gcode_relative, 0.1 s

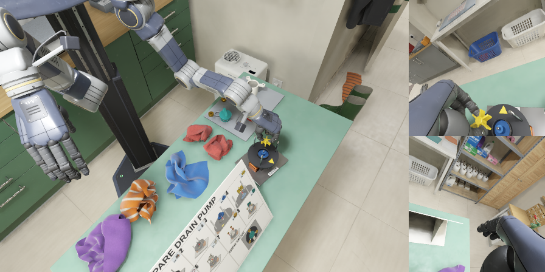R 544 -59 527, 0 0 -100, 100 0 0, 96, tips 15 -12 123, 21 106 124, 4 106 125, -13 107 122, -28 104 102. L 531 460 167, 0 0 -100, -66 -75 0, 6, tips 15 -32 124, 16 -60 125, 7 -45 63, -10 -42 56, -22 -42 51. Base. Camera 929 82 966, -54 20 -82, 44 90 -7

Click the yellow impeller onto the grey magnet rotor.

T2 G91 G1 X0.1 Y-0.1 Z-2.0 A0.0 B0.0 C0.0 S0.0
T2 M100 (thumb) 1.0 -3.0 -2.0
T2 M100 (index) 1.0 3.0 -2.0
